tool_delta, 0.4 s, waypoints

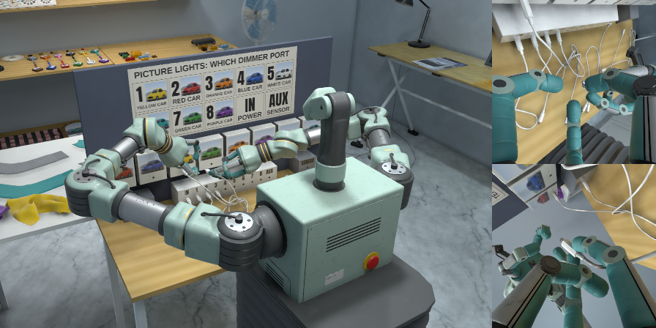R -95 742 1346, -93 35 -10, 28 49 -83, 19, tips 0 29 103, 9 1 148, -14 7 150. L -160 717 1344, 46 71 53, 46 -71 53, 28, tips 0 22 132, 19 -11 133, -19 -11 132. Base. Camera 924, 0 47 88, 100 0 0

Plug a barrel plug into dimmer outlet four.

R552491478502540497485t500500500i491500497m508498497 L476466473524528466501t500500500i500501500m500500500 B500500500
